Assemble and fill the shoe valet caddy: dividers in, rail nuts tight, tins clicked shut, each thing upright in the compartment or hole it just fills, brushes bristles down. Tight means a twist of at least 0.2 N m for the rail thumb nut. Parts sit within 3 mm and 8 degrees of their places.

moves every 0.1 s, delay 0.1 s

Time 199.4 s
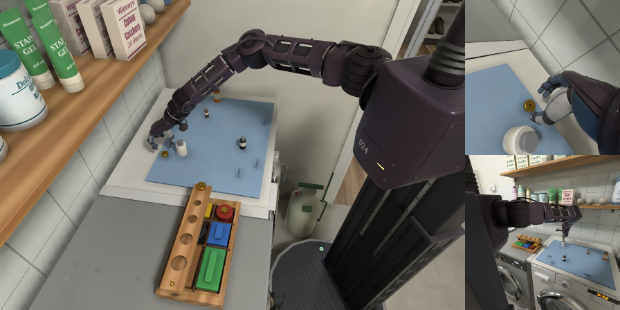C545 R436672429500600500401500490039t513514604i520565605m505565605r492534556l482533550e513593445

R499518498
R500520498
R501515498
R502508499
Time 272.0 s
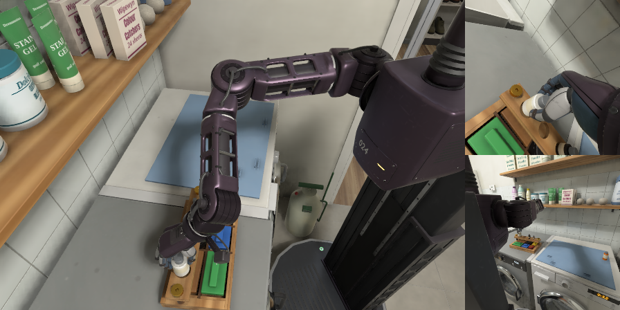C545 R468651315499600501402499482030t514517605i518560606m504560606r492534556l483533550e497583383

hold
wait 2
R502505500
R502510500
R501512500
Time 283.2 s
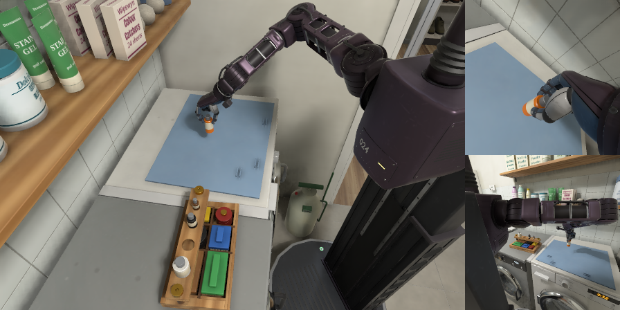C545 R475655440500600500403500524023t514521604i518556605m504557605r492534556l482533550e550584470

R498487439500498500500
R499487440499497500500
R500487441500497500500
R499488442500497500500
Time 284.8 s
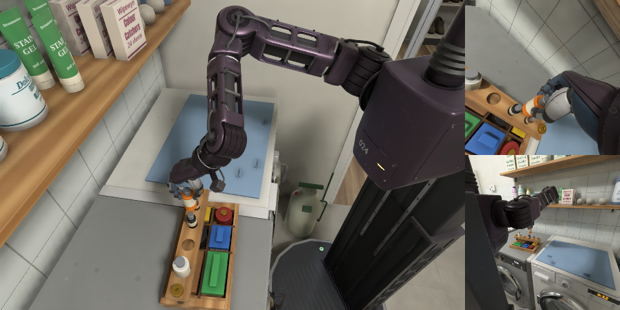C545 R470636346500600501401500511023t514521604i518557605m504557605r492534556l482533550e499565409

R498522457499498500500e497513456
R500531472499498500500
R502530486
R503521495
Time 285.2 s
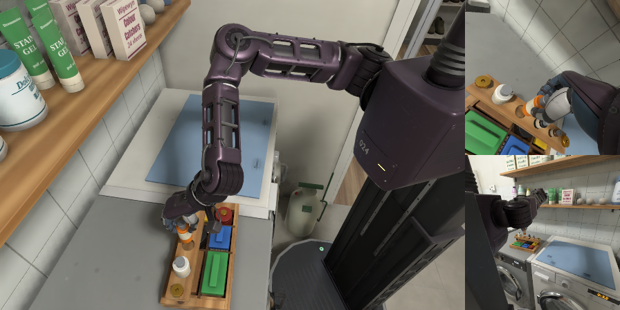C545 R469645331501600501400501508023t514521604i518557605m504557605r492534556l482533550e498567389

R503512499
R502505500
hold
R501500500
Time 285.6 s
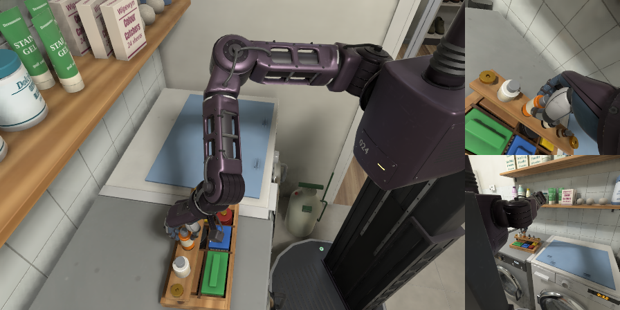C545 R469650330500600500400500508023t514521604i518557605m504557605r492534556l482533550e497572387

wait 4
R502500500
R502500501
hold
hold
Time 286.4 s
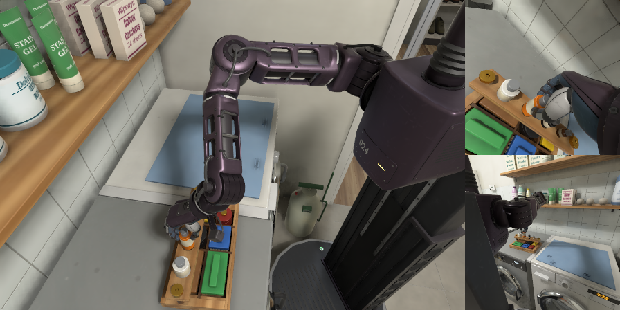C545 R470650330500600500400500508023t514521604i518557605m504557605r492534556l482533550e497572387

hold
R501501500500500503500
R501504501499500505500
R501509501
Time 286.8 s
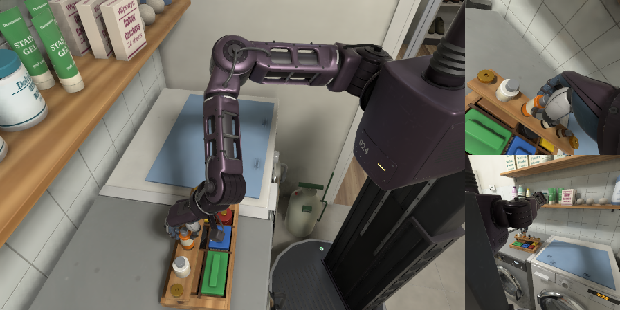C545 R469650331498600500400498508023t514521604i518557605m504557605r492534556l482533550e497572387

R501511501500500502500
R501509501
R501505500
R501502500
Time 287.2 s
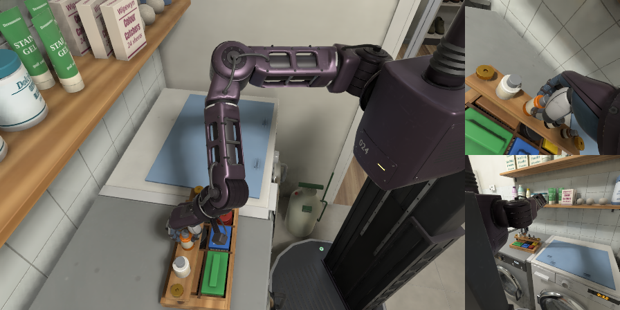C545 R469654331495600500400495508023t514521604i518557605m504557605r492534556l482533550e497575387

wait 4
Rt499500500i499500500m499500500
R501500499t500499500i500499500m500499500
R501499499t500498500i500502500m500502500
R501496499t500497500i500504500m500504500
R501483499t499493500i500510500m500509500e502485500
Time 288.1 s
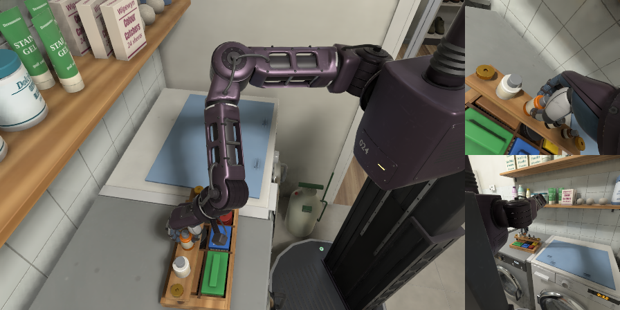C545 R469654331495600500400495508026t515519604i518557606m503558605r492534556l482533550e497576387

R501469500t499493500i501508500m501508500
R502460508500496500500t499496501i502505500
R504460519500490499500m501501500
R506468529501485498500t499500500m501500500
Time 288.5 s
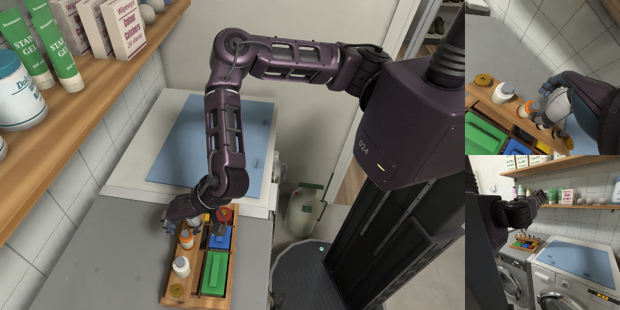C545 R469646332495600500400495508041t514513604i518566606m504566605r492534556l482533550e498568390

R507477535501482498500
R507483536501481498500
R507485534501482498500e512497554
R506488526501485498500e512500545
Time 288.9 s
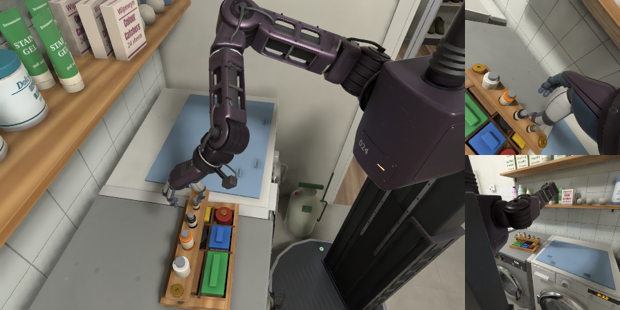C545 R471633346498600500402498482042t513512604i520567606m505567605r492534556l482533550e501560411

R504493518501490499500
R502496510501494499500
R501498505500497499500
hold
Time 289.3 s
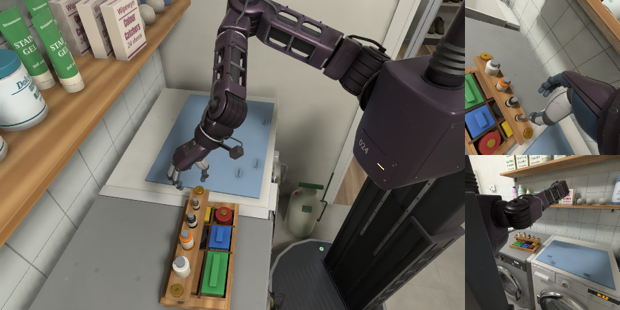C545 R473630355499600500406500466042t513512604i520567606m505567605r492534556l482533550e505560424

R501500500500499500500
hold
hold
R508508491500504500500t500506500i500494500m500494500
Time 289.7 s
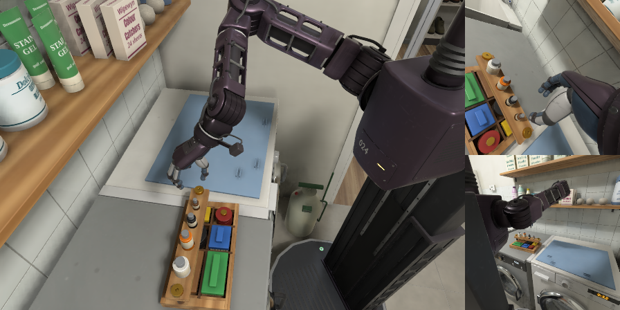C545 R473630356500600500406500465042t513512604i520567606m505567605r492534556l482533550e505560426

R516518482500507500500t500512500i500488500m500488500
R523527474500509500500t500512500i500487500m500488500
R525531470500510500500t500510500i500493500m500490500
R525532469500511500500t500503500i500494499e486519452
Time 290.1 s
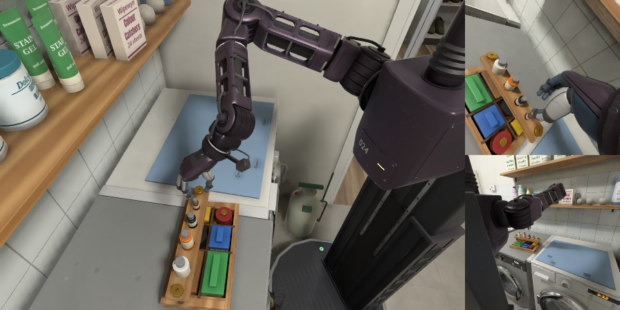C545 R478636350500600500404500472022t513522604i520556606m505557605r492534556l482533550e501564418

R524533471500511500500t500502500m500497500e490516448
R521536475500509501500t500499500i500498500e494517450
R516540480500507501500t500505499i500497500m500497499r500500499l500500499e496525460
R510542488500504500500t500502500i500499500m500499500r499500500l501500500e498532473
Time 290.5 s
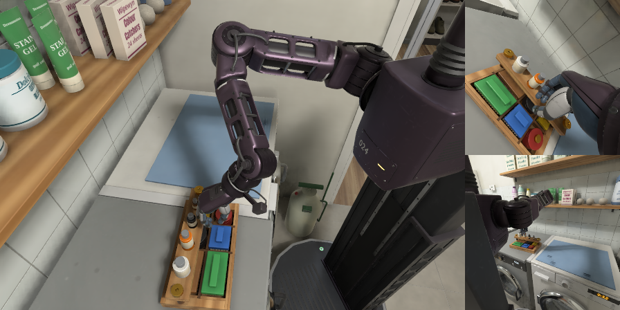C545 R487650338500600500401500487013t513526604i520551605m505551605r492534556l482533550e497571397

R505540495t500505499i500498499m500498499r500500499e499531485
R503535498t500500501i500501500m500501500r500500501
R503528499
R503519499
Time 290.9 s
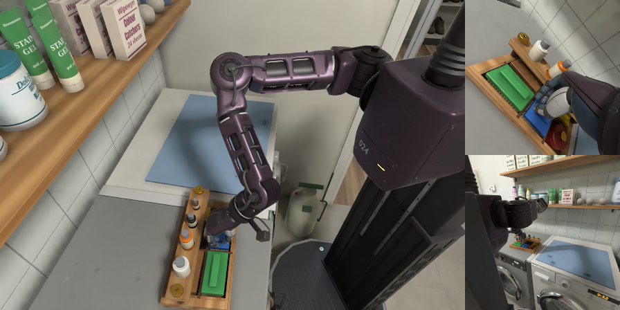C545 R490667335500600500400500490007t513529604i520549605m505549605r492534555l483533550e496584389

R502512499
R501506498
R501502497
R501499496
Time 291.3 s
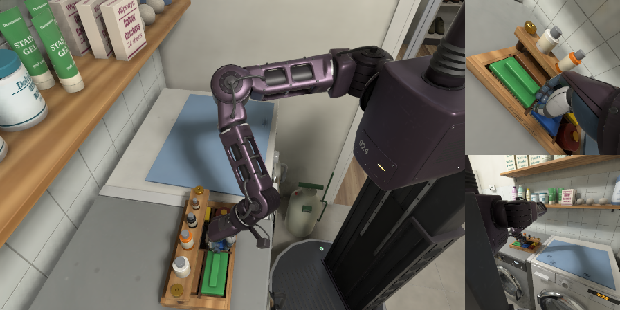C545 R490673334500600500400500490010t513528605i520550605m505550605r492534556l483533550e496589388

R502499496
hold
R502499498
hold
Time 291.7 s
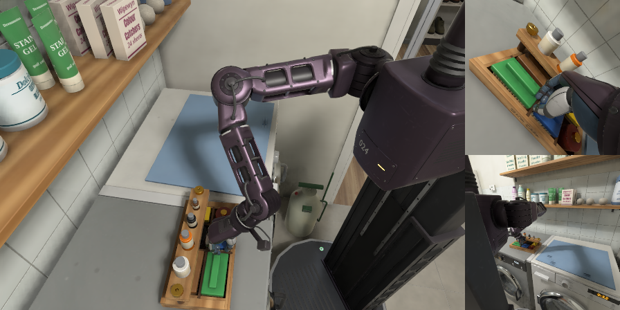C545 R491673333500600500400500490010t513528605i520550605m505550605r492534556l483533550e497589387

hold
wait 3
R501493501
R501488503e499489503
R501490502
